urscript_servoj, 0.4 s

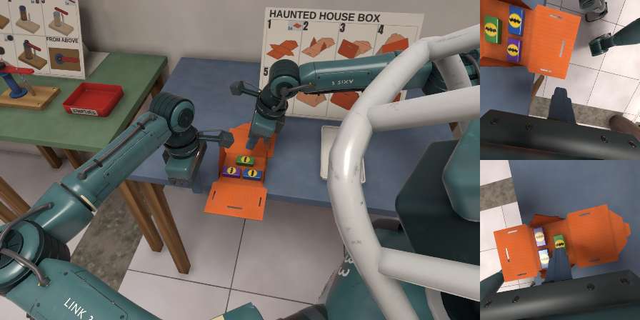R joints 101 19 -102 84 -81 63 6, 536 5 76, 19 28 -94, 84 -54 0, 0. L joints 91 42 -85 100 97 -95 -64, 455 168 80, -6 -6 -100, -84 54 2, 0. Torso joints 255. Base. Camera 30 216 627, 63 -22 -74, -37 -93 -3
servoj([1.7692, 0.3288, -1.7844, 1.4622, -1.4096, 1.1055, 0.1129]) # right
rq_move(255) # right
servoj([1.5906, 0.7379, -1.4786, 1.7478, 1.6857, -1.6554, -1.1185]) # left
rq_move(255) # left
set_torso([0.255])
set_base([0.000, 0.000, 0.0000])

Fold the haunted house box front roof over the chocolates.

servoj([1.6680, 0.5701, -1.7844, 1.6417, -1.5432, 0.8227, 0.0779]) # right
servoj([1.5562, 0.6382, -1.5462, 1.9654, 1.6087, -1.5953, -0.8089]) # left
rq_move(254) # left
set_torso([0.257])
set_base([0.000, 0.000, -0.0002])
